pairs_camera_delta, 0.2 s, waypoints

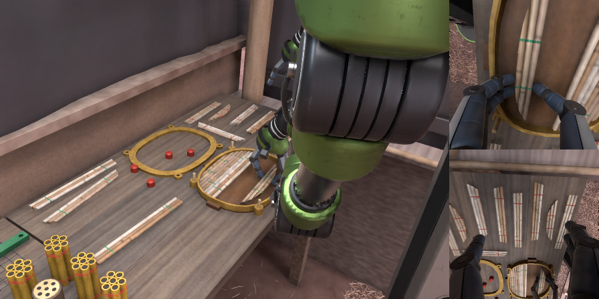R 222 -214 1342, -5 85 52, 90 27 -34, 126, tips 0 -75 146, 12 74 147, -12 74 147. L 124 75 1134, -4 85 52, -88 -28 39, 29, tips 0 23 145, 12 -23 147, -12 -22 147. Base. Camera 675, 5 -85 -53

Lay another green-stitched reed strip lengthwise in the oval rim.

R: position x=+0 y=+0 z=+0 | L: position x=+0 y=+1 z=+1 rotation rx=-0.1 ry=+0.0 rz=-0.1 grip=+8 thumb thumb_x=+0 thumb_y=+4 thumb_z=+0 index index_x=+0 index_y=-3 index_z=+0 middle middle_x=+0 middle_y=-2 middle_z=+0 | base forward=+0 left=+0 turn_left=+0.0
